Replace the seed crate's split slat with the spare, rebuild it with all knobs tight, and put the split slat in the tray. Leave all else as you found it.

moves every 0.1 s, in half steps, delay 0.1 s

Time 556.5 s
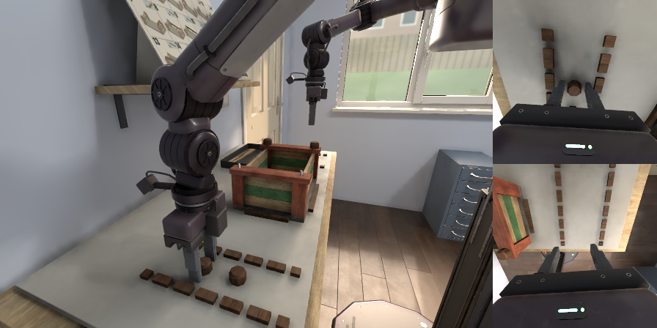C520 R560540463500600500529500596060e614444503 L478578329500600500537500593040e529461302

L504500500
L504498500
hold
hold
hold
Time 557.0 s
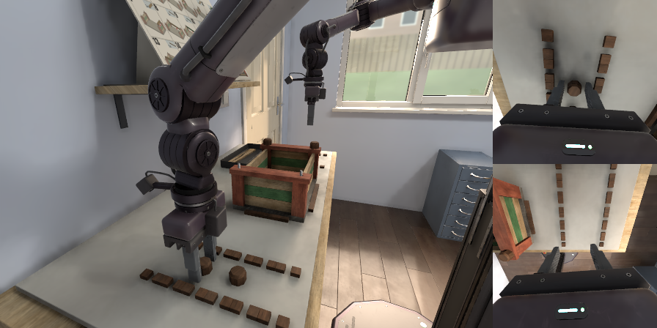C520 R559540462500600500529500596060e614444503 L478578329500600500538500593040e529460300

hold
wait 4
L503500499
L503502499
hold
hold
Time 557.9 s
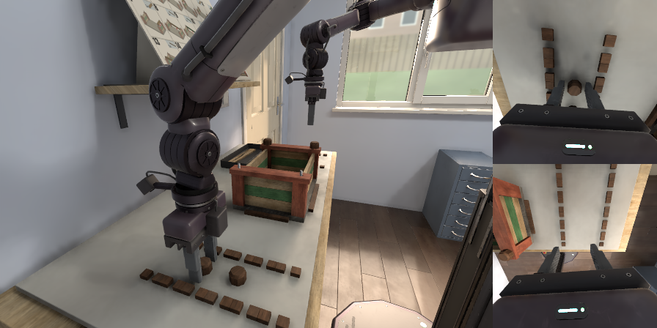C520 R559539462500600500529500596060e614444503 L478578329500600500537500593040e530460300

hold
L502496501
L500492500
L500492500
hold
L504496502
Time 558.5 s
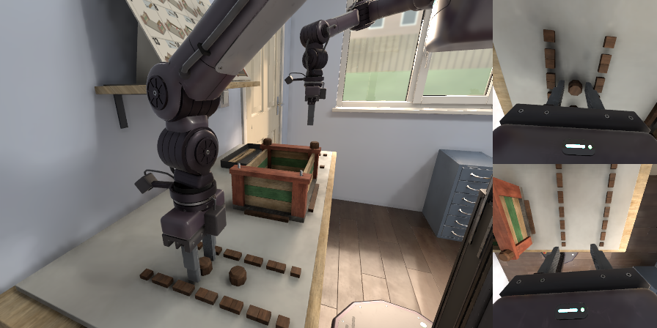C520 R559540462500600500529500596060e614444503 L478577329500600500537500593040e530460300

L504496502500500500460
hold
hold
hold
hold
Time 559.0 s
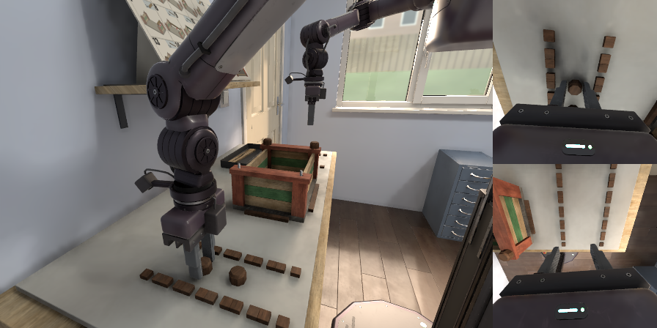C520 R559540462500600500529500596060e614444503 L478577329500600500537500593026e530460300

hold
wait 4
L502490501
L502480501
L504464502e498478495
L507450508
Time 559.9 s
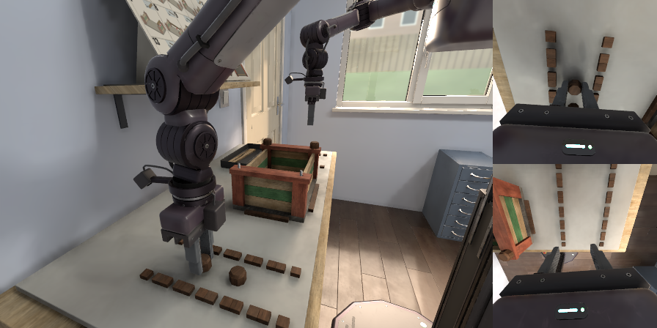C520 R559540462500600500529500596060e614444503 L478574329500600500537500593026e530459299

L510446522500496500500
L516446538500490500500
L520446551498486499500
L524448562498486499500
L526448567500486500500
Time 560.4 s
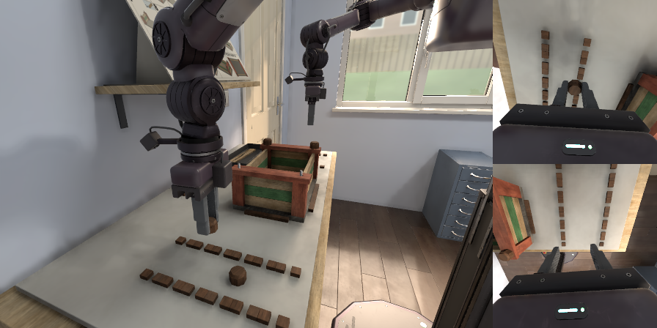C520 R559540462500600500529500596060e614444503 L481560338500600500530500595026e530453295

L528448568500484500500
L526450567500484500500
L522452567500484500500e481488531
L523460566501484498500e479490536
L520470566500486500500
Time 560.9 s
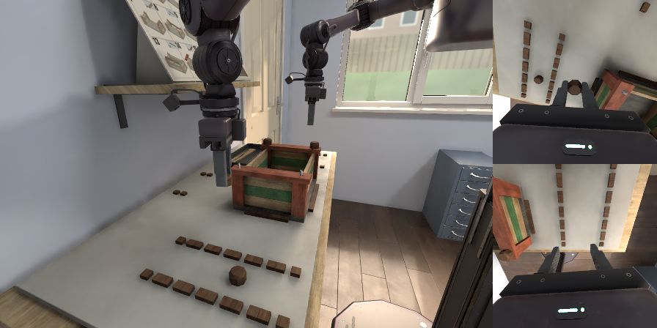C520 R559540462500600500529500596060e614444503 L487547356500600500515500599026e528450299

L519484564500488500500
L516494560500490500500
L514498560500490500500
L513496557500490500500
L512500550500490500500
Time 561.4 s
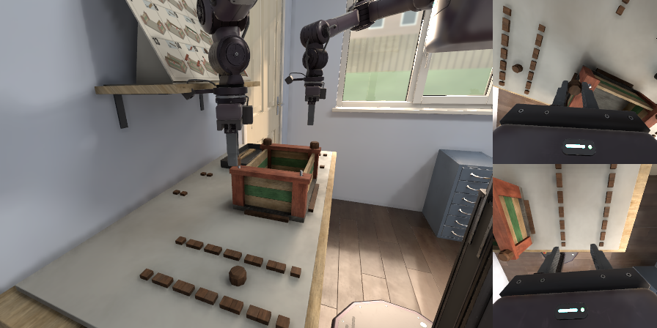C520 R559540462500600500529500596060e614444503 L491544373500600500504500600026e523451310

L510504540502492501500
L509506524
L505508509
L502506501
L503504499
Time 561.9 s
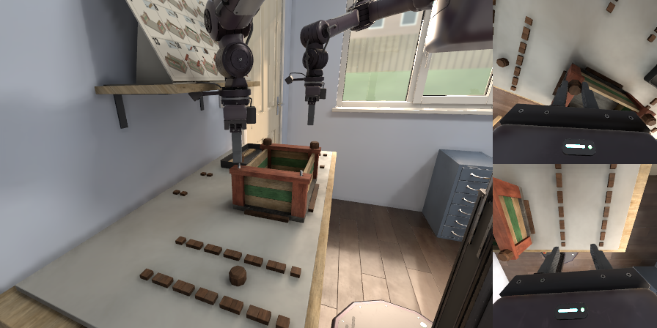C520 R559540462500600500529500596060e614444503 L493546381500600500499500600026e521453316

hold
hold
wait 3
L502498496
L503498495
L503500495
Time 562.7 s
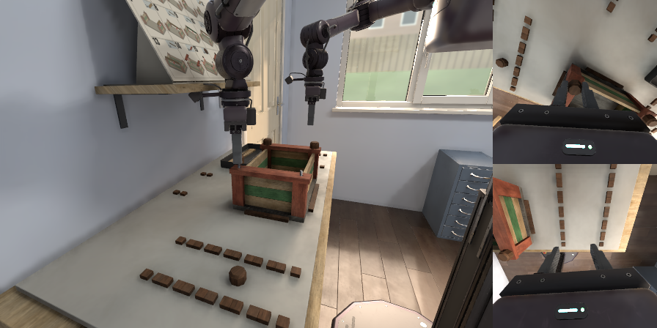C520 R559540462500600500529500596060e614444503 L493546381500600500500500600026e521453316

hold
L503502499
hold
L504502500
hold
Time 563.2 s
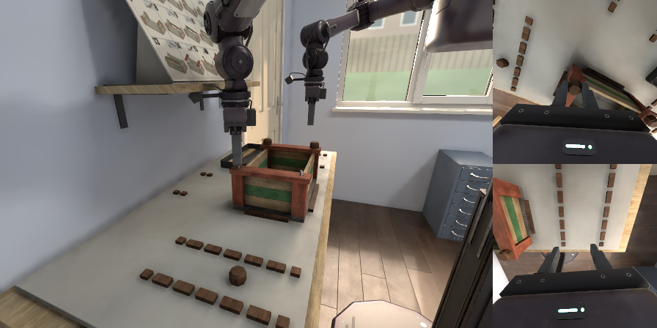C520 R559540462500600500529500596060e614444503 L493546380500600501500499600026e522453316

L502502501
L502502501
L503502499
L503502499
L503502499
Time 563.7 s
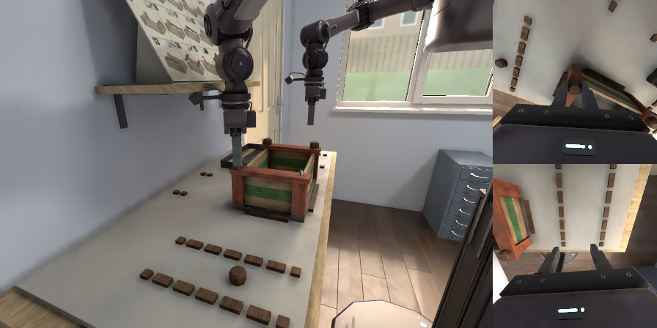C520 R559540462500600500529500596060e614444503 L493548380500600500500500600026e522454316

L504502500
L503502499
L503502499
Le497496512
L502500501
